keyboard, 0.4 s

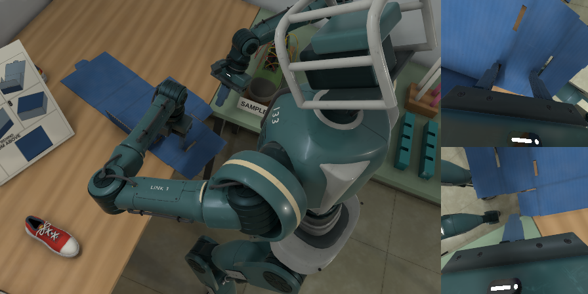R 131 978 811, -22 93 -30, -80 0 60, 0. L -13 1017 684, 0 100 0, 91 0 -42, 65. Base. Camera 1838, 11 83 55, 99 -13 0

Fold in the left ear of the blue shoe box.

L> f3
